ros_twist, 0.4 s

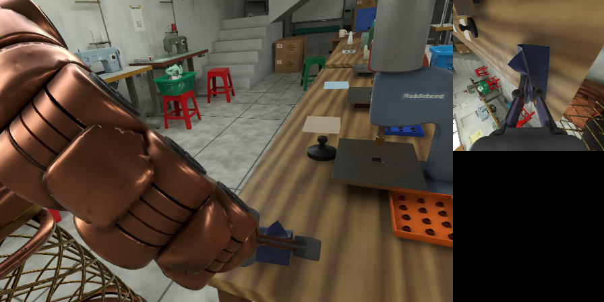R 142 -607 39, 70 7 -71, -70 -9 -71, 2. Camera -178 -740 373, 80 41 -44, 41 -91 -10

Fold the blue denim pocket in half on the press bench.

twist: {linear: {x: 0.000, y: 0.000, z: 0.000}, angular: {x: 0.00, y: 0.00, z: 0.00}}
gripper: {position: 0.000}
